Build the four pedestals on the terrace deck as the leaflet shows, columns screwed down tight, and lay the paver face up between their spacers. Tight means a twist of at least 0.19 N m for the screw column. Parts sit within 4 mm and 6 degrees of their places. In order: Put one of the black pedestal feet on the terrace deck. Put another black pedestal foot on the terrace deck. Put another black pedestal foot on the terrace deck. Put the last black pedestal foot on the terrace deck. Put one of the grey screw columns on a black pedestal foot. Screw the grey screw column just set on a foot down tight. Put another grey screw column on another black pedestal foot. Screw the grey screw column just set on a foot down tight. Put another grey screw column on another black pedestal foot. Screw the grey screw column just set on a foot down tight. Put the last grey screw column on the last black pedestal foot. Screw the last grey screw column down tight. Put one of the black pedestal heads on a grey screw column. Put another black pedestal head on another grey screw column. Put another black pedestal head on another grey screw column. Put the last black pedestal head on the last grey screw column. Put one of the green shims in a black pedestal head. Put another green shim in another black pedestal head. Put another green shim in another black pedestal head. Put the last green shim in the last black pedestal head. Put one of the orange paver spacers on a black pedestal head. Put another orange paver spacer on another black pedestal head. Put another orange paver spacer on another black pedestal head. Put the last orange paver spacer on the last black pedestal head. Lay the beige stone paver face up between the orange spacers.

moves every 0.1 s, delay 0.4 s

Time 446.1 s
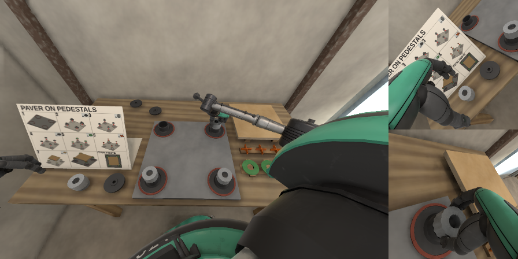C548 R534627385500600501580499560050t516514624i524578625m507579625r490543556l478541551e579569314 L389585283500600501470501405083t515502624i523404626m506404625r490460566l479461559e382531178 E472545

R500509499499507500500
R501509499499505500500
hold
hold
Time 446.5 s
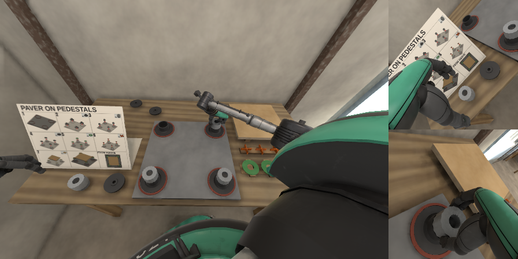C548 R534627385500600501589500545050t516514624i524578625m507579625r490543556l478541551e574571315 L389585283500600501470501405083t515502624i523404626m506404625r490460566l479461559e383531178 E472545

hold
hold
R500508499499502500500
R501508499499503500500
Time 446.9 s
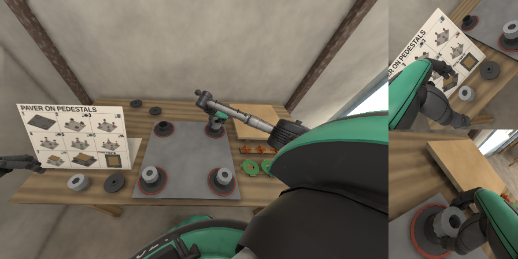C548 R534627385500600501592500539050t515514624i525578625m506579625r490543556l478541551e572572315 L389585283500600501470501405083t515502624i523404626m506404625r490460566l479461559e383531178 E472545

R501508499499504500500
R501508499499504500500
R501509499499504500500
hold
R501509498498503500500
hold
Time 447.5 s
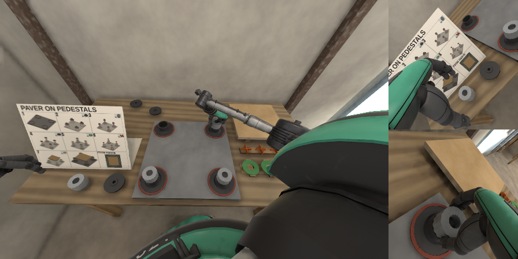C548 R534627385500600501593500536050t515513624i525578625m506579625r490543556l478541551e572572315 L389585283500600501470501405083t515502624i523404626m506404625r490460566l479461559e383531178 E472545

hold
R500507498t506526495i498487498m499488498
R500506498t502509499i499496499m500496499
R500504499t499500500i500501500m500501500
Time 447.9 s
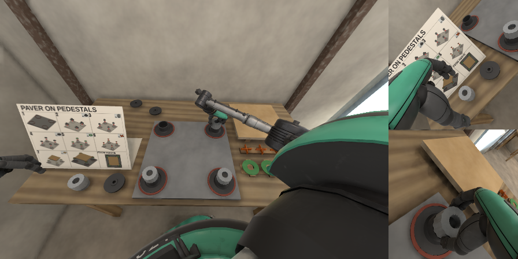C548 R534627385500600501594500533050t515513624i525578625m506579625r490543556l478541551e571572316 L389585283500600501470501405083t515502624i523404626m506404625r490460566l479461559e383531178 E472545

R500503499t499499500i500501500m500501500
R500502499t500498500i500501500m500502500
Rt500498500i500502500m500502500
Rt500494500i500505500m500506500r500499501l500499501
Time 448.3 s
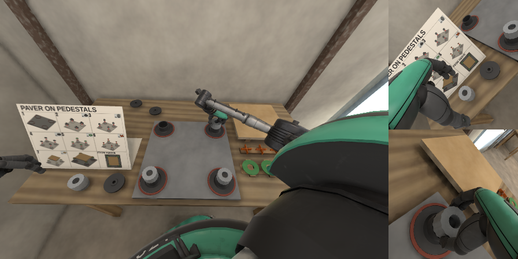C548 R534627384500600501594500533051t516513624i525579625m506579625r490543556l478541551e570572315 L389585283500600501470501405083t515502624i523404626m506404625r490460566l479461559e382531178 E472545

Rt500491500i499511500m500510500r500499502l501498503
Rt500488500i499514500m500514500r500499505l501498505
Rr500499504
Rm500505500r500499507
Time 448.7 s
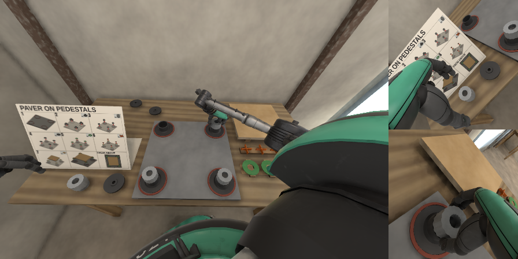C548 R534628384500600500595500532056t516510624i525581625m506582625r490543556l478541551e570572315 L389585283500600500470500405083t515502624i523404626m506404625r490460566l479461559e382531177 E472545

Rl500500502
R500499500t499500500
R500497500r500500502l500500502
R500493500l500500502 L500501501
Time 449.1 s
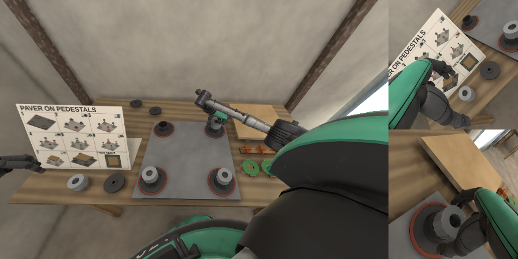C548 R534628384500600500595500532082t516498624i524595625m506595625r490541560l479539555e570572315 L389585283500600500470500405083t515502624i523404626m506404625r490460566l479461559e382531177 E472545

R501487500 L500501501500499500500
R501481501l500500501 L500502501
R500475501 L500502502500498500500
R500471500500499500500 L499503503500498500500
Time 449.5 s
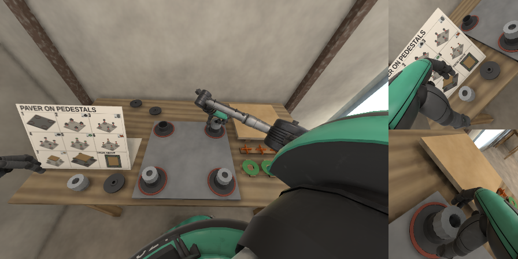C548 R534627384500600500595500532084t515497624i524596625m506596625r490541565l479539557e570572315 L389585283500600500470500405083t515502624i523404626m506404625r490460566l479461559e382531177 E472545

R500472497500496499500e509489503 L499504503500498500500
R500476496500493499500 L499505503500497500500
R499483495500488500500 L499505504500496500500
R499490493500485500500 L498506505500496500500
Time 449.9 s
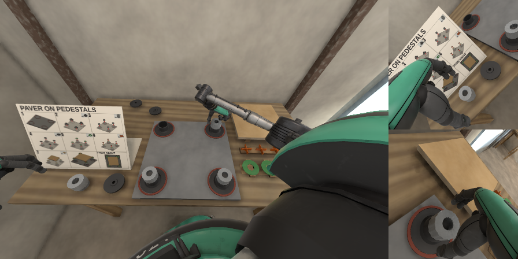C548 R534620384500600500595500532084t515497624i524596625m506596625r490540566l478539559e571570316 L388586284500600500472500404083t515502624i523404626m506404625r490460566l479461559e382531178 E472545

R499493492500483500500 L498507505500496500500
R499494492500483500500 L498507505500496500500
R499494492499483500500 L498507506500495500500
R499494492499483500500 L498508506500494501500
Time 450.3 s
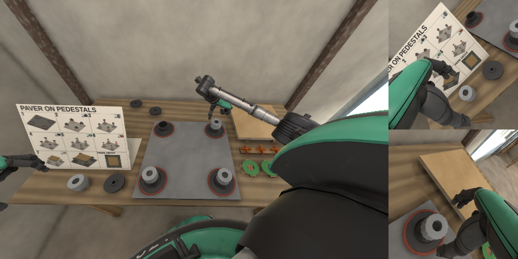C548 R534610383500600500591499542084t515497624i524596625m506596625r490540566l478539559e576567317 L388588286500600500476500403083t515502624i523404626m506404625r490460566l479461559e382531179 E472545

R499494492500483501500 L498509506500494501500
R499494493500483501500 L497509507501494500500
R499494493500483500500 L497510508501493500500
R499494492500483500500 L497511509500493500500
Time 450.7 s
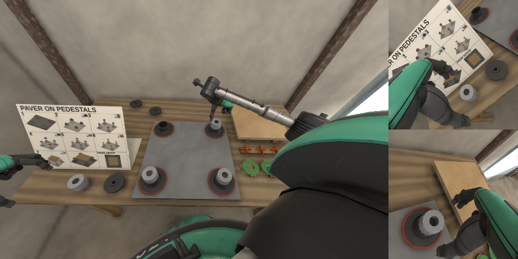C548 R534607379501600500577499563084t515497624i524596625m506596625r490540566l478539559e584563314 L387591288501600500482500402083t515502624i523404626m506404625r490460566l479461559e381531181 E472545

R499494492500483500500 L497511510500493500500
R499494493500483501500 L497510510500493500500
R499493493500483501500 L497510509500493501500
R499493492500483500500 L497510509500493501500
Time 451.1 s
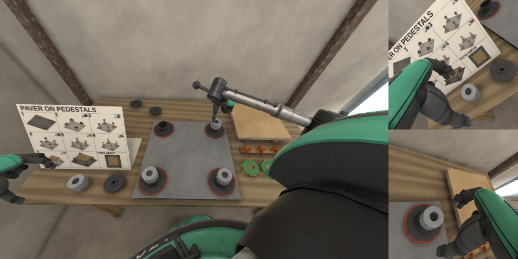C548 R533605376500600500559499581084t515497624i524596625m506596625r490540566l478539559e591559311 L386596291500600501492501400083t515502624i523404626m506404625r490460566l479461559e379532184 E472545

R499493492500483500500 L497510509500493500500
R499494492500483500500 L497511508500492500500
R499494492499483501500 L497511508500492500500
R499494492499483501500 L497511508500493501500
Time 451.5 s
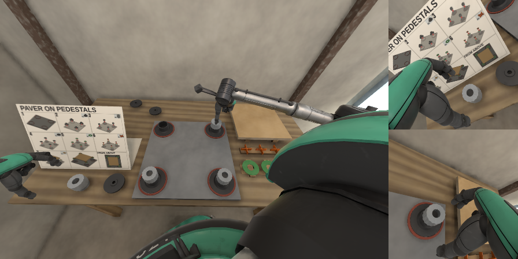C548 R532602373500600501536499593084t515497624i524596625m506596625r490540566l478539559e599552307 L385600295500600500502500400083t515502624i523404626m506404625r490460566l479461559e378533189 E472545

R499493493500483500500 L497511508500494501500
R498494492500483500500 L498512508500495500500
R499494492500483501500 L498513507500496500500
R499494492500483501500 L498514505501497500500
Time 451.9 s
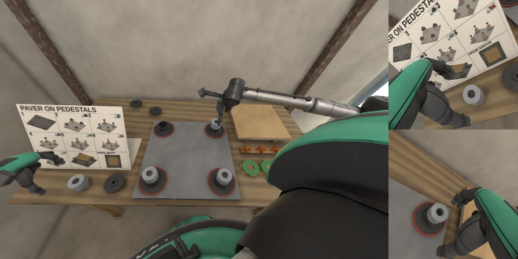C548 R532599369500600500512500599084t515497624i524596625m506596625r490540566l478539559e605542303 L383605299500600500514500401083t515502624i523404626m506404625r490460566l479461559e377534193 E472545

R499494493500483500500 L499513504501497500500
R499494493500483500500 L499513504
R499494492500483500500 L500513503
R499494492500483500500 L499512502
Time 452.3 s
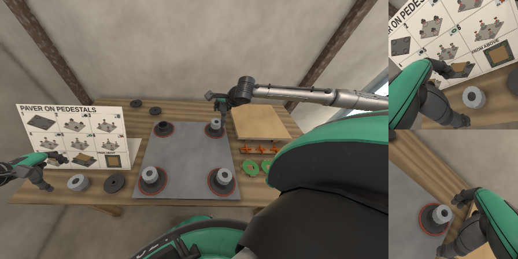C548 R531597366500600500486500599084t515497624i524596625m506596625r490540566l478539559e608531300 L382610302500600500521500402083t515502624i523404626m506404625r490460566l479461559e376536198 E472545

R498494493499483500500e502488492 L499510502
R498494493499483501500 L499510501e499500507
R499494493500483501500 L499510501
R500491494500484500500 L499505503
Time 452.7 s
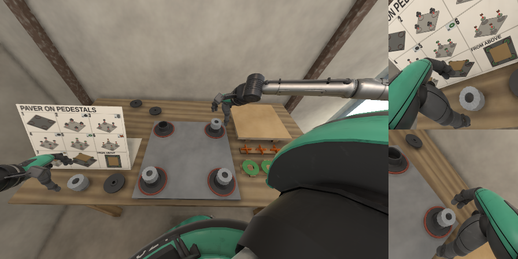C548 R531594363500600501461499592084t515497624i524596625m506596625r490540566l478539559e610522296 L382616304500600500524500403083t515502624i523404626m506404625r490460566l479461559e376538201 E472545

R500496493499485500500 L501509500
R499495494500487501500 L500505501
R499496495500490501500 L499504501
R499497496500492500500 L500504500
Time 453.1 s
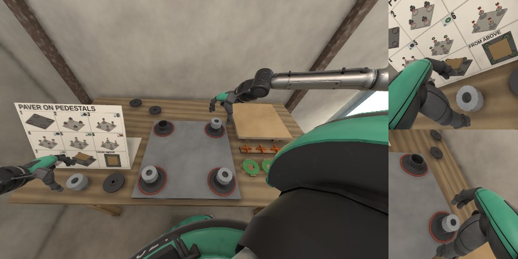C548 R530591359499600501439499580084t515497624i524596625m506596625r490540566l478539559e611515293 L381619305500600501524501403083t515502624i523404626m506404625r490460566l479461559e376537203 E472545

R500498498500494500500 L500503500
R500498498500496500500
hold
hold
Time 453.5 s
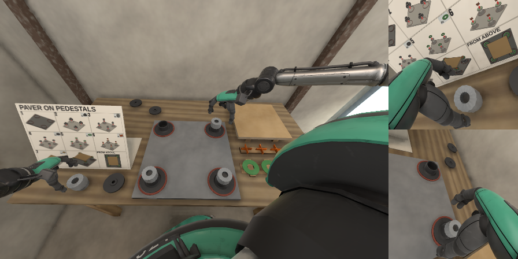C548 R530589357499600500425499567084t515497624i524596625m506596625r490540566l478539559e611513291 L381623305500600500524500403083t515502624i523404626m506404625r490460566l479461559e376538205 E472545

hold
R500500500 L500502500
L500504500
L500508500
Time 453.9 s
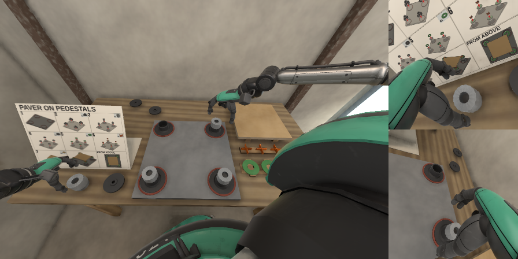C548 R530588356499600500421499562084t515497624i524596625m506596625r490540566l478539559e611512291 L381623305500600500524500403083t515502624i523404626m506404625r490460566l479461559e376539205 E472545

L500512500
L500516500
L500518500
L499516500
L500514500
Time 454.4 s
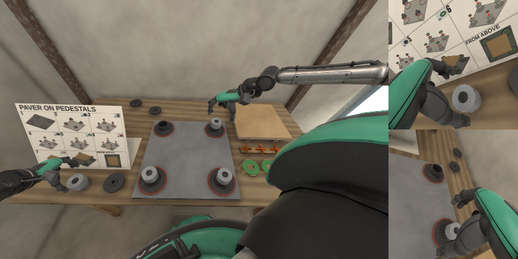C548 R530589356499600500421499562084t515497624i524596625m506596625r490540566l478539559e611513291 L381625305500600500524500403083t515502624i523404626m506404625r490460566l479461559e376539206 E472545

L500510500
L500506500
hold
L500500500
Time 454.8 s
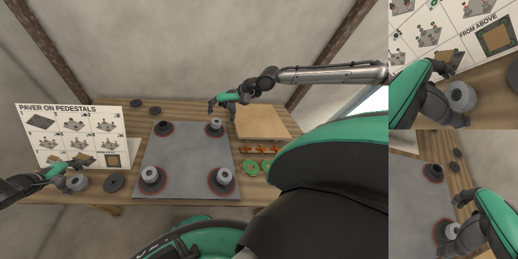C548 R530589356499600500421499562084t515497624i524596625m506596625r490540566l478539559e611513291 L381632305500600500524500403083t515502624i523404626m506404625r490460566l479461559e376542208 E472545

hold
hold
Lt500495500i500504500m500505500
hold
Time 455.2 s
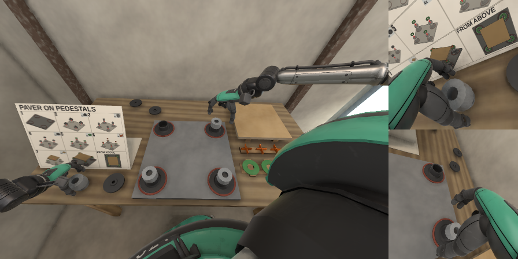C548 R530589356499600500421499562084t515497624i524596625m506596625r490540566l478539559e611513291 L381635305500600500524500403083t515502624i523404626m506404625r490460566l479461559e376544209 E472545

Li500504500m500505500
Lt499496500i500504500m500505500
Lt499496500i500504500m500505500
Lt500496500i500504500m500505500
Lt500496500i500504500m500505500
Lt500496500i500504500m500505500
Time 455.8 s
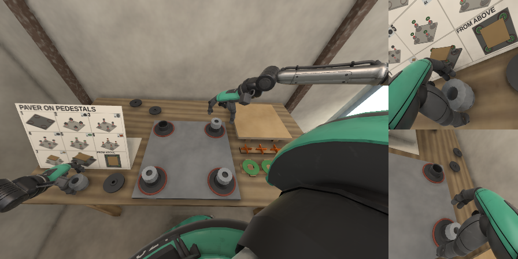C548 R530589356499600500421499562084t515497624i524596625m506596625r490540566l478539559e611513291 L381635305500600500524500403074t516498625i523408626m506408625r490460566l479461559e376544209 E472545

Lt500496500i500505500m500505500
Lt500496500i500505500m500505500
Lt500496500i500505500m500505500
Lt500496500i500505500m500501500
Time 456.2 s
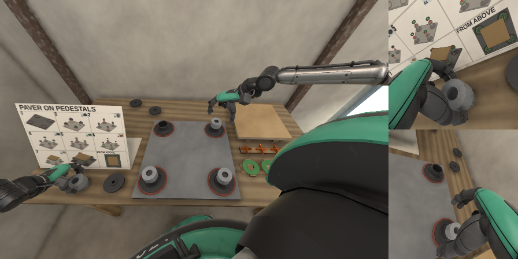C548 R530589356499600500421499562084t515497624i524596625m506596625r490540566l478539559e611513291 L381635305500600500524500403064t515493625i523413625m506415625r490460566l479461559e376544209 E472545

Lt500501500i500505500m500499500
Li500505500
Lt501488499i500505499m500506499r500499499l500500499
Lt502474496i499509498m500512497r500500497l500500498
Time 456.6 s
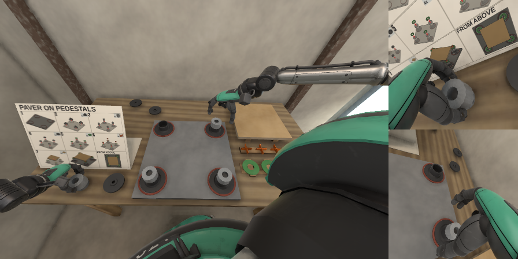C548 R530589356499600500421499562084t515497624i524596625m506596625r490540566l478539559e611513291 L381635305500600500524500403055t515489625i523419625m506420625r490460566l479461559e376544209 E472545

Lt503464492i499514497m500516496l501500497
L500499500t502467492i499515497r500500497
L500497500t502466492i498518497m500518496r500500497l501499497
L500493500r500500497
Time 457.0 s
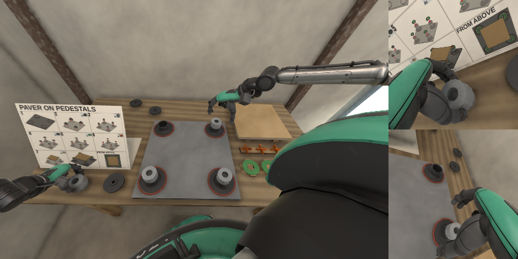C548 R530589356499600500421499562084t515497624i524596625m506596625r490540566l478539559e611513291 L381635305500600500524500403052t515489624i524422625m506421625r490460565l479461559e376544209 E472545

L500488499m500518495r500500497l500500498
L500484499r500500497l500500498
L500479500
L501475500
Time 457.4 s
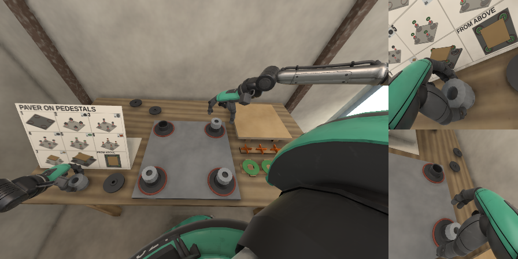C548 R530589356499600500421499562084t515497624i524596625m506596625r490540566l478539559e611513291 L381635305500600500524500403050t515487624i524422625m506421625r490460561l479460555e376543209 E472545

L502471500r500499498l500499499
L505469500499499500500
L510467501499498500500
L518470501500497500500r499499499l500499499
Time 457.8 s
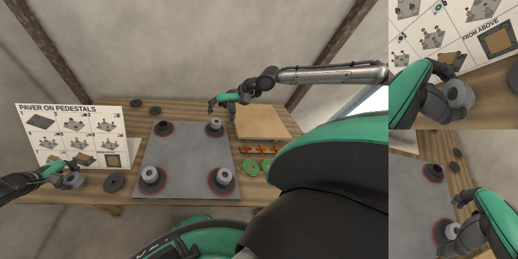C548 R530589356499600500421499562084t515497624i524596625m506596625r490540566l478539559e611513291 L381627305500600501524501403050t515487624i524423625m506422625r490460558l479460553e376541206 E472545

L527474501500496500500e500493501
L533478501500495500500
L537480502500494500500r500498499
L539484501499494500500
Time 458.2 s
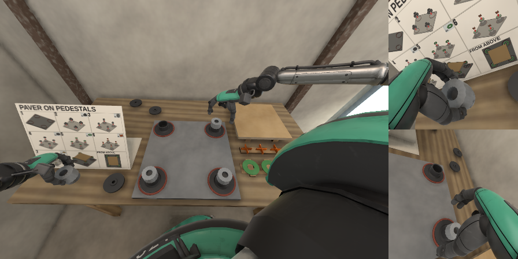C548 R530589356499600500421499562084t515497624i524596625m506596625r490540566l478539559e611513291 L385614305500600500526500403050t515487624i524423625m506422625r491459557l479459552e376538203 E472545

L539483502500494500500
L537483502500495500500
L533486501499495500500e500497522
L529487501499496500500
